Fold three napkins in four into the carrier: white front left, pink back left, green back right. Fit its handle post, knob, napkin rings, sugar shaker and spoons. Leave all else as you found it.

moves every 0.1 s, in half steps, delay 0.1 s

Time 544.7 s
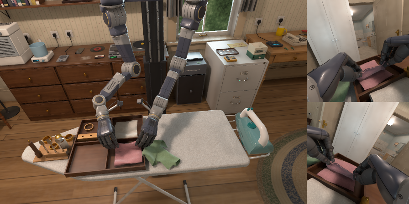C540 R449682390531586460512455411000t516538625i522550626m505547626r488547622l473549610e463640500 L476682392449576460498546589000t513460626i521450626m504450627r487453622l472451609e535638504

hold
hold
hold
hold
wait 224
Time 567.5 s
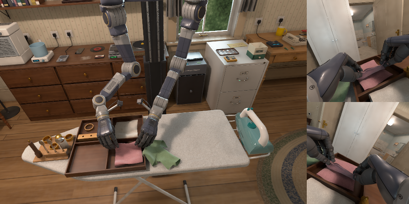C540 R449682390531586460512455411000t516538625i522550626m505547626r488547622l473549610e463640500 L476682392449576460498546589000t514460625i522450626m504450626r487453622l472451609e535638504

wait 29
R501498504t501519493i498491497m500496498r499501500l499501500 L501498504t502490497i498506498m500503498r500499500l500499500
R501498506t500509496i499502500m499504499r499507500l499505500 L501498506t501497498i499499500m500496499r500492501l499494501
R501498506t500496499i499510501m499512501r500512501l498514501 L502498508t501507499i499488501m500490499r500488500l499486501
R501498506t499489499i499514500m500514500r500514500l500514500 L500498508t501511499i499485501m501486500r500487500l500483501
R503500505t499486500i499515499m500513499r501509499l500514500 L499498506t502512500i499485500m500488500r501492499l501489500
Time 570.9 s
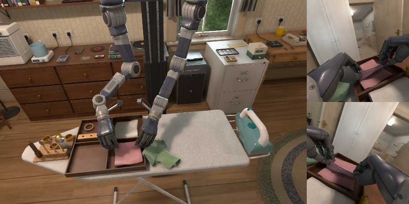C540 R449682390531586460512455411001t516539624i521556626m504554626r487556622l471557610e463640500 L476682393449576460498546589003t514463624i521445627m504444625r487444622l471442610e535638505

R503500505t500491500i500508499m500509499r500508499l501507499 L499496506t500507500i500492499r500492500l501494499
Rt500497500i500502499m500505500l501504499 Li500498499l501497499
R501498504 L501498504
Ri500499500l500501500
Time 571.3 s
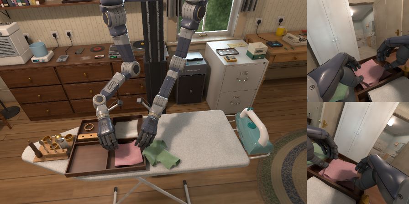C540 R449682391531586460512455411023t515528624i521566625m504566625r487566621l473567609e462640501 L476682394449576460498546589022t515472624i521434626m504435625r487435622l473432609e535638506

hold
hold
hold
L500498500
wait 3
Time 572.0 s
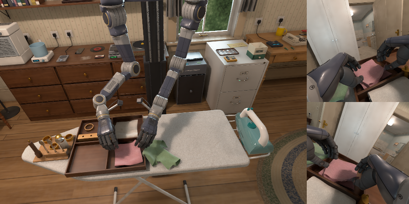C540 R449682391531586460512455411023t515528624i521566625m504566625r487566621l472568609e462640502 L476682393449576460498546589023t515472624i521434626m504435625r487434622l473432609e535638505

R501492506 L502492508
R500482510 L504484511
R499472515e497502515 L507476515
R497466515 L509468516
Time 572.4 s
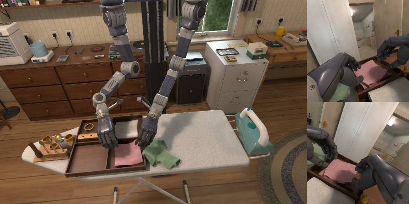C540 R449680392531586460512455411023t515528624i521566625m504566625r487566621l472568609e461641503 L476680395449576460498546589023t515472624i521434626m504435625r487434622l473432609e535638507

R498464513 L511464516
R498464509502502502500 L510464510502500500500
R497468507506502501500 L509466506505498497500
R497470505510502500500 L509468504509496496500
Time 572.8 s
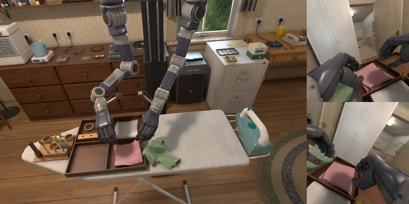C540 R448672394530587461511456411023t515528624i521566625m504566625r487566621l472568609e460641506 L478673397449576460498545589023t515472624i521434626m504435625r487434622l473432609e535639512

R499470504511502502500 L507470505511496496500e469490508
R499468504511502502500 L507470505513496495500
R499470504513502502500 L507472505513496495500
R499474504513502502500 L509472504513496495500
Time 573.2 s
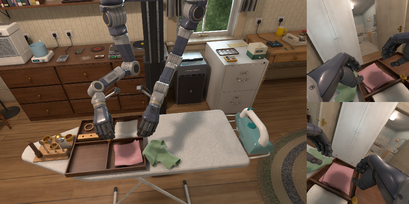C540 R447666395529590468510464407023t515528624i521566625m504566625r487566621l472568609e462641503 L480666398453581466496537593023t515472624i521434626m504434625r487434622l473432609e529637514

R498476502511504502500 L509474502513496495500
R498476502511504502500 L511476502511496496500
R498476502513502502500 L509476502511496496500
R498480502513502502500 L507478503513496495500
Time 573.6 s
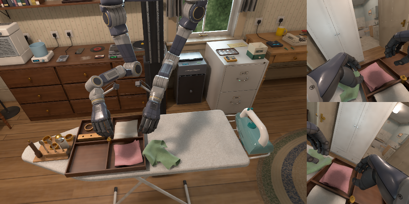C540 R446661395527593476508473404023t515528624i521566625m504566625r487566621l472568609e465639498 L482661398457586473495528596023t515472624i521434626m504434625r487434622l473432609e524635513

R498484502509502502500 L505484503509496496500
R500488502506502501500 L505488503505496497500
L503494504504498499500
R500496502 L502498502502500500500
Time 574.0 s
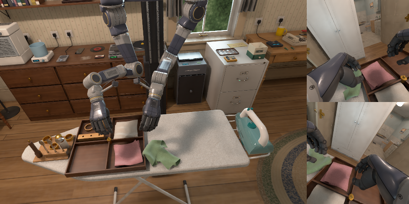C540 R446659396526595482507479402023t515528624i521566625m504566625r487566621l472568609e468638493 L483658399460589477492521597023t515472624i521434626m504434625r487434622l473432609e520633511

hold
L500498502
hold
L501498504
R507498503500498502500 L507498505t500503500i500497500m500497500r500497500l500497500
R517498503500494502500 L518498507
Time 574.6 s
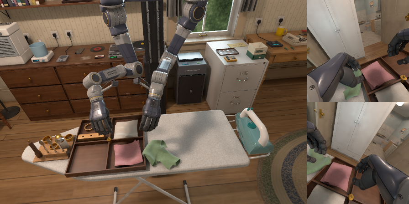C540 R446658396526595482507479402023t515528624i521566625m504566625r487566621l472568609e468637492 L483658399460589478493521598023t515472624i521434626m504434625r487434622l473432609e520633511

R527498503499488504500 L533498510
R537500503499482506500e508498498 L547498513500500502500
R544500504501480506500 L554500514
R545500503501480506500 L554500516500502502500
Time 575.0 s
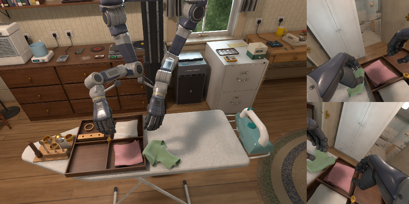C540 R451659396525596484516479403023t515528624i521566625m504566625r487566621l472568609e468637492 L489658400459589478492521598028t515475624i521432626m504432625r487432622l473429609e524635512

R544502504499480506500 L552498516
R542502504499482506500 L550498517500500502500
R542502504501482506500 L548498517
R541502502501480504500 L548500517500500502500
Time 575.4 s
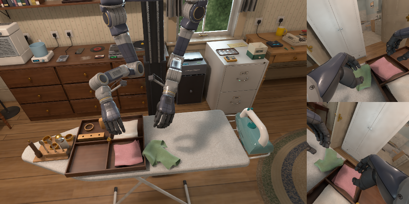C540 R460659396522597487531481407023t515528624i521566625m504566625r487566621l472568609e469637493 L501658403458588478493520598028t515475624i521431626m504432625r487431622l473429609e533639515

R541502500499480504500 L548500515e527506511
R541504500499480506500 L546498515500500502500
R539504500501480506500 L542498518
R539504502501480506500 L542500516500500502500
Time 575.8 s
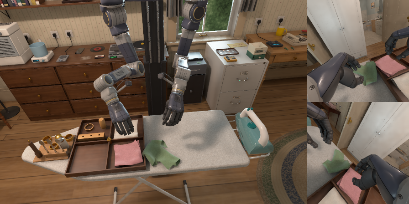C540 R469660396520598491546483413023t515528624i521566625m504566625r487566621l472568609e470637491 L511658407457588478492520598028t515475624i521431626m504432625r487431622l473429609e541641518

R539504502499480506500 L542500516
R539506502499480506500 L542500516502502502500
R537506501501482506500 L540498517
R537508501501482504500e513492485 L538500515500500502500
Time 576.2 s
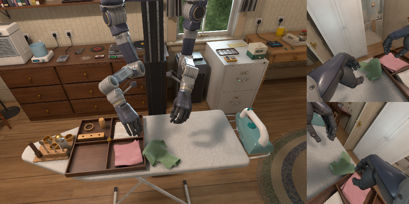C540 R478662397516599494559486421023t515528624i521566625m504566625r487566621l472568609e471636489 L520658410456587479493519598028t515475624i521431626m504432625r487431622l473429609e549642521

R537510501499480504500e514492487 L538502515
R537512501499480506500 L538502515500500502500
R537514501499480506500 L536504515
R535516501501480506500 L534504516500500502500
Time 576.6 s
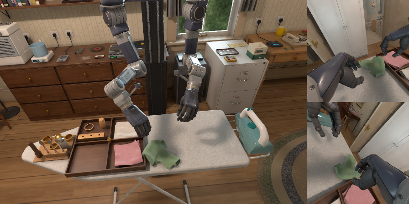C540 R486664396512599496571489431023t515528624i521566625m504566625r487566621l472568609e473634487 L528658413455587480492519598028t515475624i521431626m504432625r487431622l473429609e556642524

R535520501501482506500 L534506516500500502500
R535522499499482504500 L534508516
R535524499499480504500 L532508516500500502500
R535524499499480506500 L530508518e536492515
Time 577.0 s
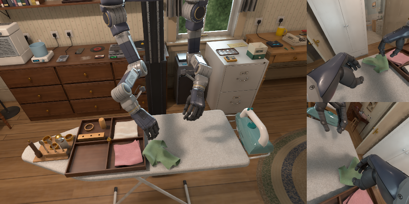C540 R494669396508600498581492442023t515528624i521566625m504566625r487566621l472568609e475633484 L536660416454586480492519598028t515475624i521431626m504432625r487431622l473429609e563641527

R535526499499482506500 L530510518500502502500e536492515
R535528499501482506500 L530510517e529492515
R535528499501480506500 L530510517500500502500e525490515
R532530498499480504500 L528510517e525490515
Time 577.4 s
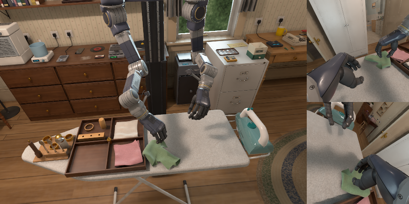C540 R501675396504600500589497455023t515528624i521566625m504566625r487566621l472568609e476631481 L543662419452586480493518598028t515475624i521431626m504432625r487431622l473429609e571639531

R529528500499482504500 L521510514e521492512
R521520502499488504500 L515506513
R512510500498492502500 L508502511500500502500
R502504502500496500500 L503500505
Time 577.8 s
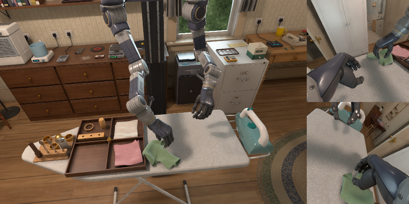C540 R508681395500600500594500467023t515528624i521566625m504566625r487566621l472568609e477629477 L548664422452585481493518598028t515475624i521431626m504432625r487431622l473429609e576637535

hold
hold
hold
hold
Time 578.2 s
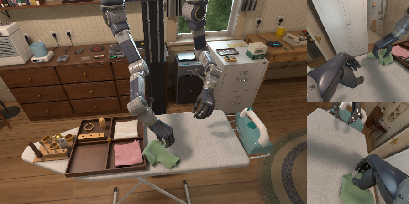C540 R508682395500600500595500468023t515528624i521566625m504566625r487566621l472568609e477628476 L549665422451585481492518598028t515475624i521431626m504432625r487431622l473429609e577637535

hold
R498500502 L496500503
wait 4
R500500502498500500500
R502500502496500501500
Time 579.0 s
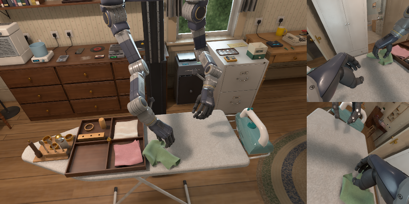C540 R508682395500600500595500468023t515528624i521566625m504566625r487566621l472568609e477628476 L549665422451585481492518598028t515475624i521431626m504432625r487431622l473429609e577637535

R503502504496500503500
R503502504496500503500
R505502503496500503500
R505504503496500503500
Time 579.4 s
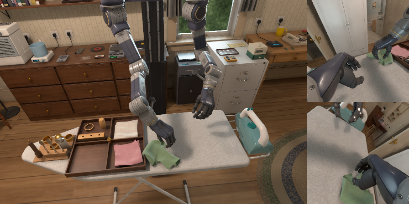C540 R509683395498600497595501468023t515528624i521566625m504566625r487566621l472568609e477629478 L549665423451585481492518598028t515475624i521431626m504432625r487431622l473429609e577637535

R503504504496500501500
R503504504496500501500
R502506502495500503500
R502506502
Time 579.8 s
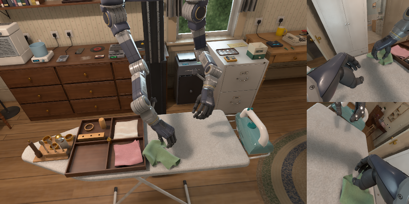C540 R510684395497600495595501468023t515528624i521566625m504566625r487566621l472568609e477630479 L549665422451585481492518598028t515475624i521431626m504432625r487431622l473429609e577637535

R501506504496500501500
R501506504496500501500
R500506502496500503500
R502506502496500503500
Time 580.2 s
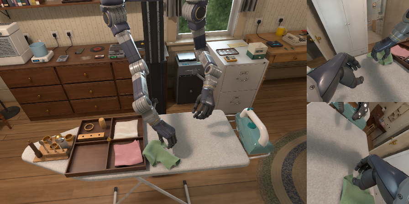C540 R511685395495600492595502468023t515528624i521566625m504566625r487566621l472568609e477630481 L549665422451585481492518598028t515475624i521431626m504432625r487431622l473429609e577637535

R502508502496500501500
R500510502
R498512502
R498512502
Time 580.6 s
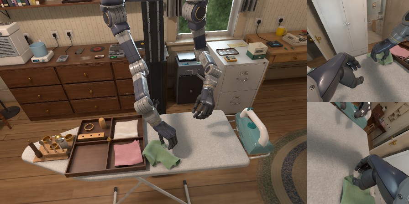C540 R511688395494599489595502468023t515528624i521566625m504566625r487566621l472568609e477631481 L549665423451585481492518598028t515475624i521431626m504432625r487431622l473429609e577637535

R498510502
R496506503
R495504503
R489502504
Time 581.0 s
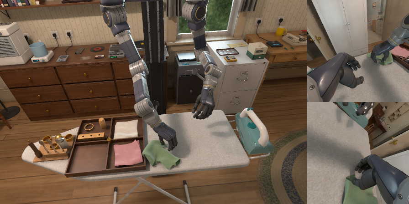C540 R511690395494599489595502468023t515528624i521566625m504566625r487566621l472568609e477631481 L549665422451585481492518598028t515475624i521431626m504432625r487431622l473429609e577637535

R485500507
R487500507
R491502504
R494502501r500497500l500497500
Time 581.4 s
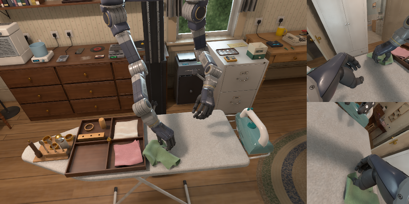C540 R509691396494599489595502468023t515528624i521566625m504566625r487566621l472568609e476632482 L549665423451585481492518598028t515475624i521431626m504432625r487431622l473429609e577637535

R498504502t500505499i500497499m500499499r500494500l500494500
Rt501507498i500496499m500498499r500495500l500495500
hold
Rt500503500i500499500m500499500 L496498501
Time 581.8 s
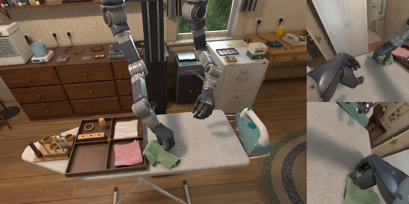C540 R509691396494599489595502468018t515531623i521564625m504565625r487561621l472563609e475632482 L549665423451585481492518598028t515475624i521431626m504432625r487431622l473429609e577637535

Rt500498501i500501500
Rr500499500 L498498502
Rt500499500i500500501l500499500
R498500502m500499500
Rr500499500
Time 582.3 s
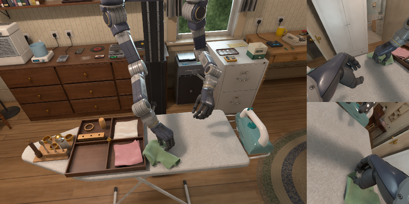C540 R509691396494599489595502468016t515532623i521562625m504564625r487560621l472562609e475632482 L549665422451585481492518598028t515475624i521431626m504432625r487431622l473429609e576637535

Rt500502500i500499500l500499500
Rt500503500i500498499m500499500r500499500
Rt500504499m500498500r500499500l500499500
Rt500505499i500497499r500499500l500499500
Rm500498500r500499500
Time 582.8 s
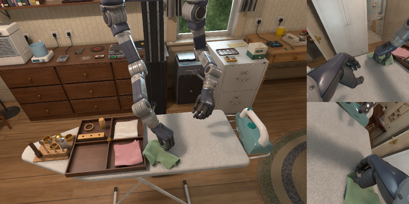C540 R509691396494599489595502468010t516536623i521560624m504562625r487559621l472561609e475632482 L549665422451585481492518598028t515475624i521431626m504432625r487431622l473429609e576637535

Rl500499500
Rt500502500i500498500m500498500r500499500l500499500
Rt500502500r500498500
Rt500502500i500498500l500498500
Rt500503499i500497499m500498499r500498500
Rt500503499r500498500l500498500
Ri500498500m500498500
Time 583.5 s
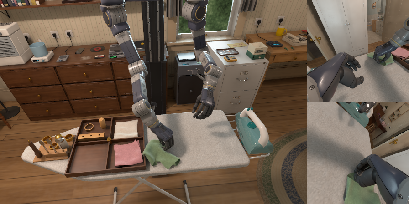C540 R509691396494599489595502468001t516541622i521556624m504558624r487556621l472558609e475632482 L549665422451585481492518598028t515475624i521431626m504432625r487431622l473429609e576637535

hold
Rt499494503i500503502m500500502r500497500l500497500
Rt499496503i500500502m500497501r500495500l500495500
Rt499498502i500499501m500496500l500495500
Rt500503501i500497501m500495500r500495500l501495500
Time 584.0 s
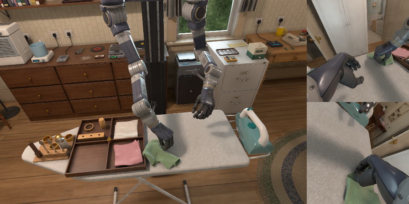C540 R509691396494599489595502468002t515538624i521555625m504556625r487552622l472554609e475632482 L549664422451585481492518598028t515475624i521431626m504432625r487431622l473429609e576637535

Rt500504500i500496500m500495500r500496500l501496500
Rt500504500i500495500m500495500
R496500501503500495500t500505500i500494499m500495500
R494498501506500489500t500505500m500496500
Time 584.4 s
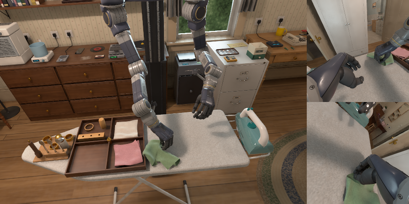C540 R509691396495599489595502468000t515541625i521552626m504550625r487547622l473549609e475632482 L549665422451585481492518598028t515475624i521431626m504432625r487431622l473429609e576637535

R494494499507500486500t500506500
R496492499506500487500t501506498i499495498m500498499
Rt501511496i499492497m500496498
R498498502502500498500t502516494i499490496m501495497
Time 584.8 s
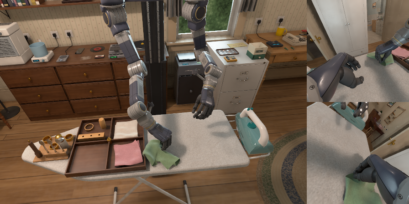C540 R508690396504600494595494468000t514541626i521551626m504549626r487547622l473549609e475631480 L549665422451585481492518598028t515475624i521431626m504432625r487431622l473429609e576637535

Rt502515495m501495498
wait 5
Rt501512496i499492497m500497498r500501500l499501500
Rt501502499i500502500m500505499r500508501l498508501
R496498503t501489499i500512500m500512500r499516501l498514501
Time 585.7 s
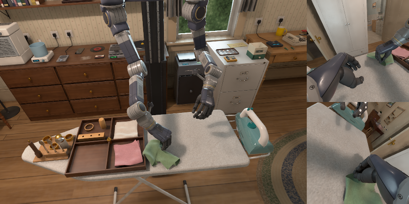C540 R508690396504600495595494468000t515543625i522550626m504548626r487547622l473549609e475631479 L549665422451585481492518598028t515475624i521431626m504432625r487431622l473429609e576637535

Rt501486500i500517501m500518500r499518500l500516500
Rt500484500i500513501r500513500
Ri499508500r501507499l501506499
Ri499502499l501505500
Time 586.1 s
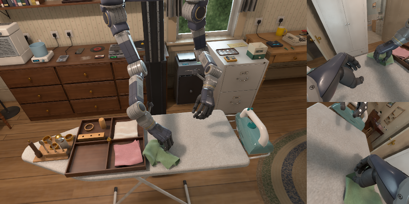C540 R508690396504600495595494468019t515531625i522565627m504564626r487565622l472565610e475631479 L549665422451585481492518598028t515475624i521431626m504432625r487431622l473429609e576637535

hold
Rr500501500
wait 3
R496498503
hold
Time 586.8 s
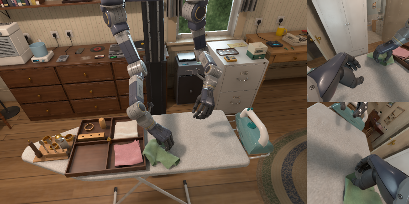C540 R508690396504600495595494468026t515526625i521567626m504567626r488568621l473570610e475631479 L549665422451585481492518598028t515475624i521431626m504432625r487431622l473429609e576637535

hold
hold
R496502503
hold
R498504502
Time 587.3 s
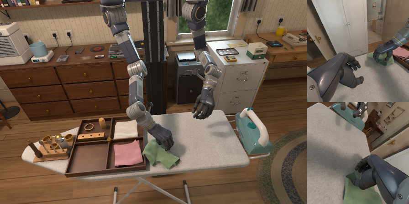C540 R508690396504600495595494468026t515526625i521567626m504567626r488568621l473570610e475631479 L549665422451585481492518598028t515475624i521431626m504432625r487431622l473429609e576637535

R498504500
R498502500
hold
R498504502
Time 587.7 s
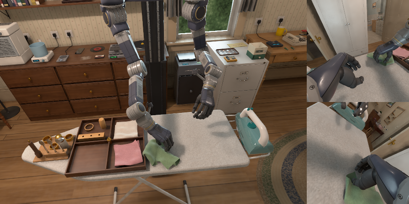C540 R508691396504600495595494468026t515526625i521567626m504567626r488568621l473570610e475631479 L549664423451585481492518598028t515475624i521431626m504432625r487431622l473429609e576637535

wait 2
R498504502502500502500
R500504502503500505500
R500506500504500507500
R500506500503500505500t500500499
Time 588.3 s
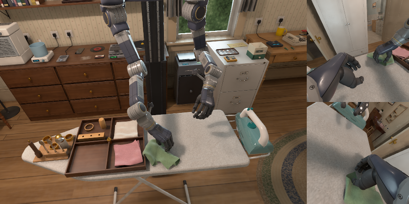C540 R508691396501600496595498468026t515526625i521567626m504567626r488568621l473570610e475630479 L549665422451585481492518598028t515475624i521431626m504432625r487431622l473429609e576637535

R498504502
hold
Rt499501500
hold
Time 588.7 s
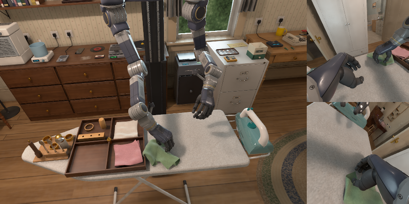C540 R508691396500600498595499468026t515526624i521567625m504567626r488568621l473570610e475630478 L549665422451585481492518598028t515475624i521431626m504432625r487431622l473429609e576637535

hold
Rt500504501i500495500m500494500r500495500l500495500
hold
Rt500505500i500494499m500494499l500494500
Rt500507500i500494500m500494500r500495500l500494500
Rt500507499m500494499r500495500l500494500
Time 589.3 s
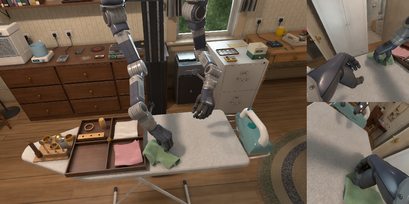C540 R508691396499600497595500468019t515528625i521562625m504561626r488563621l472565610e475630478 L549664423451585481492518598028t515475624i521431626m504432625r487431622l473429609e576637535

Rt500502499i500496500m500495500l500494499
Ri500494500m500494500r500495500l500494499
Ri500494500m500495500r500495500l500494500
Ri500494500m500495500r500495500
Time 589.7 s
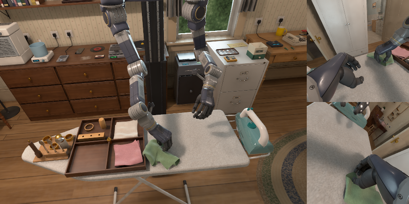C540 R508691396499600498595500468012t515529625i521557626m504555625r488558621l472557609e475630478 L548665422451585481492518598028t515475624i521431626m504432625r487431622l473429609e576637535

Ri500493499m500494500r500495500l500495500
Ri500493498r500495500l500495500
Rt500504500i499496499m500499500r500494500
R496504503500500502500t501509498i499496498m500499498r500495500
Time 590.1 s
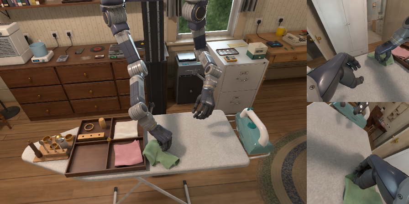C540 R508691396500600497595499468003t515530624i522550626m504548626r487552622l472551609e475630478 L549665422451585481492518598028t515475624i521431626m504432625r487431622l473429609e576637535

Rt501513497i499496498m500498498
Rt501512497i500495498
hold
hold
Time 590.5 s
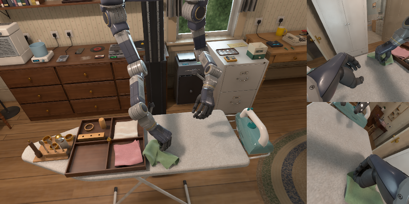C540 R508692396499600498595500468000t515537623i521547624m504546624r487547622l472549609e475630478 L548664422451585481492518598028t515475624i521431626m504432625r487431622l473429609e576637535

hold
R501498504i499497499r500501500l500501500
R501492504t500503500i500503501m500505501r500505500l499505500
R500488502t500499501i500507501m500510501r500511501l499510501
R500488502t500497501i500510501m500512501r500510500l500508500
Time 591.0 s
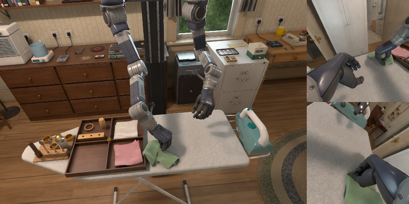C540 R508691396499600498595500468000t515538623i521548625m504548624r487549622l472552609e475630478 L549665422451585481492518598028t515475624i521431626m504432625r487431622l473429609e576637535

R500488502r500507500
R500488502l501504499e508494498
Ri500503499
Rr500501500 L498500502
